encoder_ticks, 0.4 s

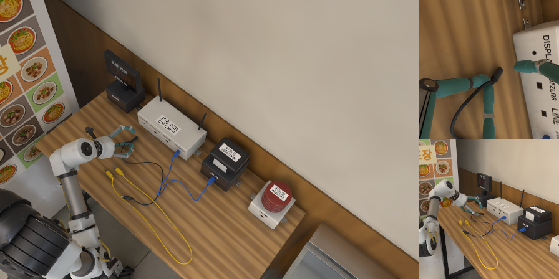R joints 8 8 -48 116 -28 -89 98, 535 -43 22, 70 -10 -71, 39 -78 49, 28, tips 0 -7 200, 39 23 200, -8 4 200. Torso joints 366. Base. Camera -18 -569 1335, 48 18 -86, 49 -86 10
2134,2134,1501,3371,1733,1040,3164,28,0,-7,200,39,23,200,-8,4,200,366,0,0,2048

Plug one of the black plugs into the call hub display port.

2134,2135,1501,3372,1733,1040,3164,18,0,-7,200,27,15,200,-8,4,200,366,0,0,2048
